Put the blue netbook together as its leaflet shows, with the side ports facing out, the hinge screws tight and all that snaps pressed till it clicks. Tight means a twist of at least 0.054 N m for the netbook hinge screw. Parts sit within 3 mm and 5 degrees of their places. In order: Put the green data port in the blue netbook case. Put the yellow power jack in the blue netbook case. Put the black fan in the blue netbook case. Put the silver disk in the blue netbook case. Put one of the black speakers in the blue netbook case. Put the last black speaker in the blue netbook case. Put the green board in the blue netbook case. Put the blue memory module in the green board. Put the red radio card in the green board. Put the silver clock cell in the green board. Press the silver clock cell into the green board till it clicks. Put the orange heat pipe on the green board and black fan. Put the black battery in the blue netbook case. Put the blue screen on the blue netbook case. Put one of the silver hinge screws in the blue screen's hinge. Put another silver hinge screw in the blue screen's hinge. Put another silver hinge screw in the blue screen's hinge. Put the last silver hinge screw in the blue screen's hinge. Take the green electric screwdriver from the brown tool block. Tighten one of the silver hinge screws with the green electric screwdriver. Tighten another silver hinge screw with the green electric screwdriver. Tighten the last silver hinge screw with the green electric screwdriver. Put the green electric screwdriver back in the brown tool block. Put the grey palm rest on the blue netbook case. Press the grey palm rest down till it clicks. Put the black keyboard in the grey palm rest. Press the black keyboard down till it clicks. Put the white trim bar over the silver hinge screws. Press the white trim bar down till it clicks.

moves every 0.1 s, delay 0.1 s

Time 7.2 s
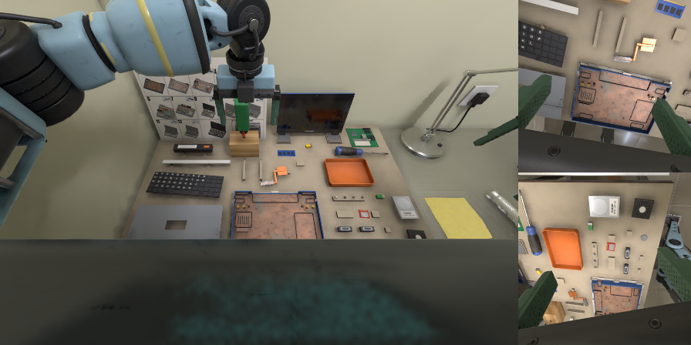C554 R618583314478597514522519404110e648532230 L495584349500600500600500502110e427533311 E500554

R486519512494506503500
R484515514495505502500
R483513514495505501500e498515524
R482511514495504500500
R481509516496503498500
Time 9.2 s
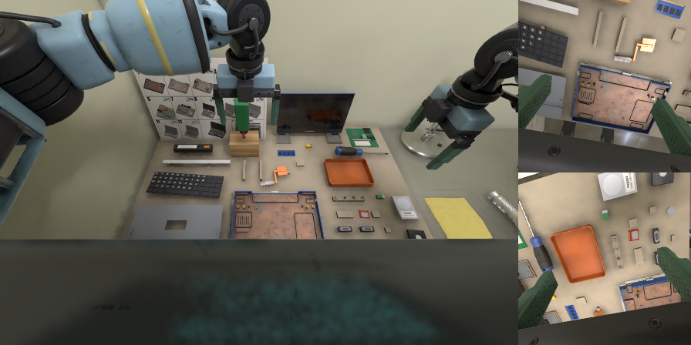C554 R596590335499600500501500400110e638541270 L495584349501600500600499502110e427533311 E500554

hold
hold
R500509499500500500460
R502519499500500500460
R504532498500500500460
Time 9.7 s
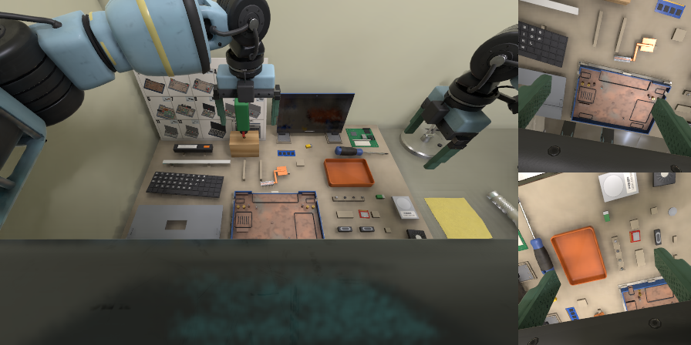C554 R596592336500600500501500400096e638541271 L495584349501600500600499502110e428533311 E500554

R505541498500500500460
R505548496500499500460
R506550497501500500460
R506552497500500500500e499512499
R505551497
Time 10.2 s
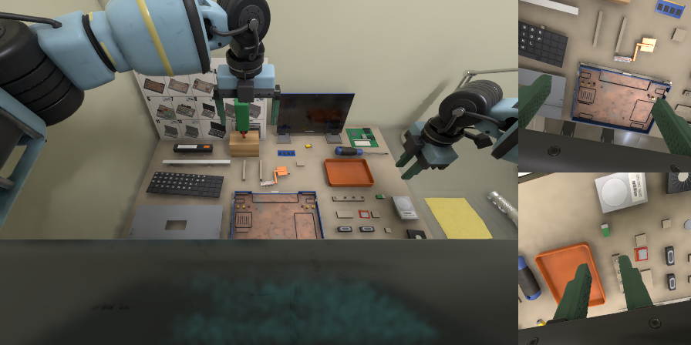C554 R599616334500600500501500400024e639548269 L495584349501600500600499502110e428533311 E500554

R505546497
R504542496
R503530498
R502519499
R501509499
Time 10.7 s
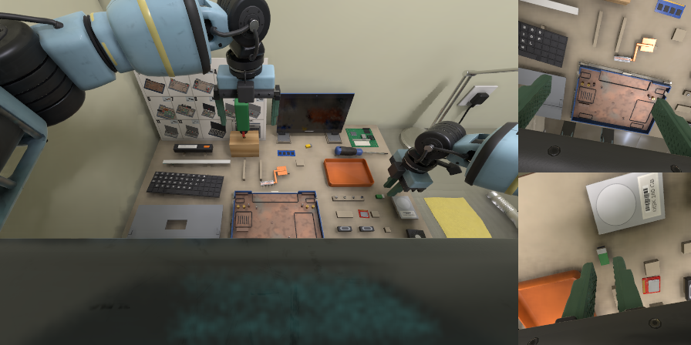C554 R601637333499600499501499400020e637555271 L495584350500600500600500502110e428533311 E500554

hold
hold
R498509502501499499500
R495519503
R495522502500499499500
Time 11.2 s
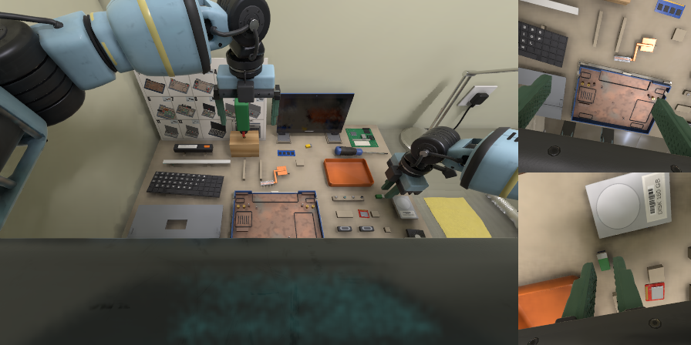C554 R600641334500600500502500400020e636556271 L495584350500600500600500502110e428533311 E500554

R497517501
R499510500500499500500
hold
hold
hold
R499500500500500500480
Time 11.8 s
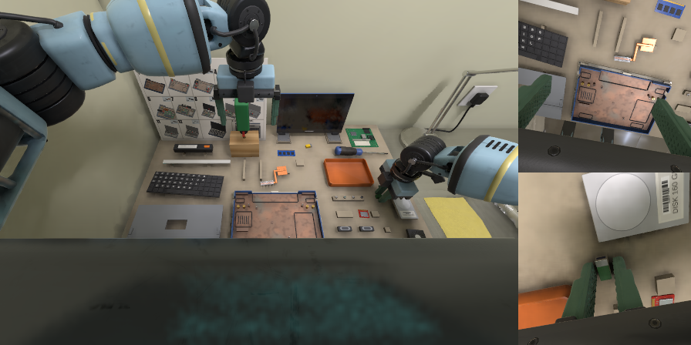C554 R599647334501600500504500400020e634560274 L495584350500600500600500502110e428533311 E500554

hold
R500500500
hold
R500498500
R500492500
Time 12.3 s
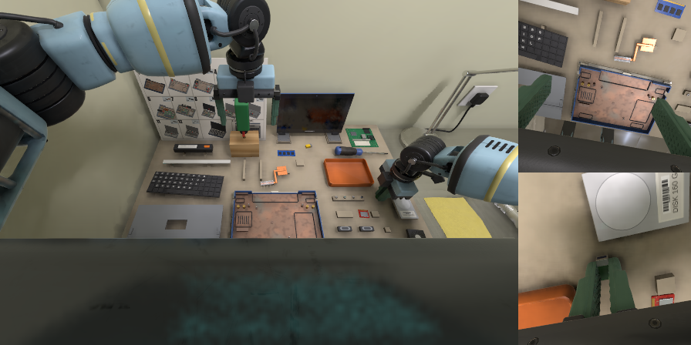C554 R599647334501600500504500400011e634560274 L495584350500600500600500502110e428533311 E500554

R500484501
R498473500
R491467499e505485498
R474473498
R457487497
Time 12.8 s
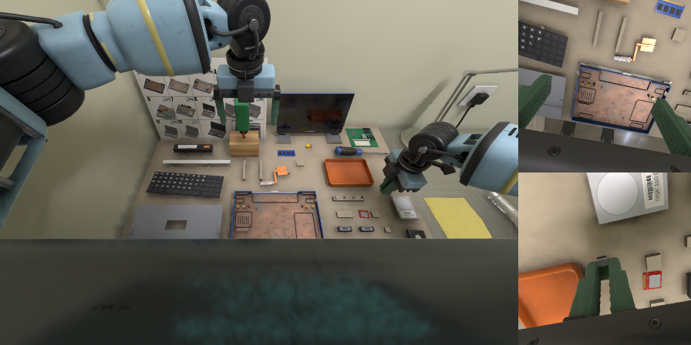C554 R596635333501600501503501400011e636555272 L495584349500600500600500501110e428533311 E500554

R447495497500500500500
R445499496
R445500495
R446500496
R446501496500500501500e473505527
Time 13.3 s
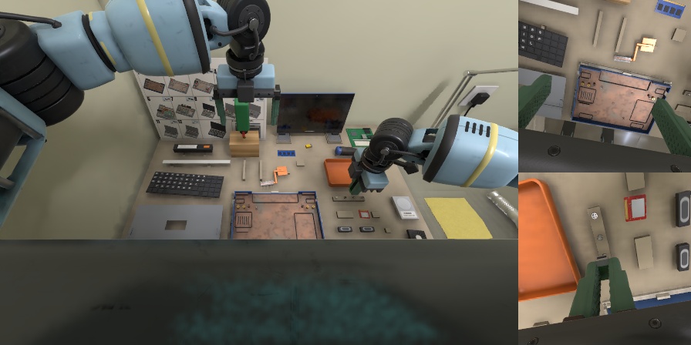C554 R569633331501600501504501400011e628557283 L495584349500600500600500502110e427533311 E500554

R447502496
R450504496
R457508495
R471511497
R485511500
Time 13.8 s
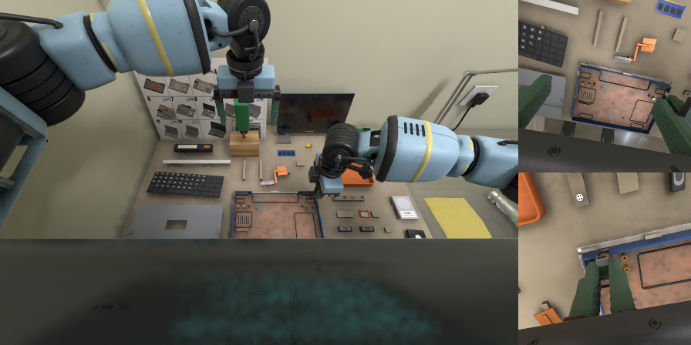C554 R543635328501600501504501400011e613562296 L495584349500600500600500502110e428533311 E500554

R495508500
hold
hold
hold
R501508500500500499500
R501516500
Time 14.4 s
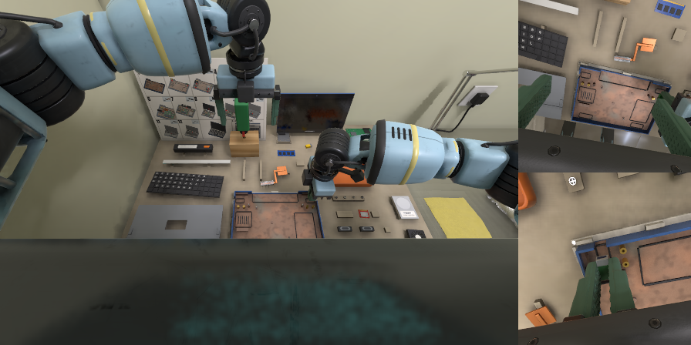C554 R541638328500600501503501400011e610564298 L495584349500600500600500501110e428533311 E500554

R501518500500500499500
R501513501
R501507500
hold
R500501500
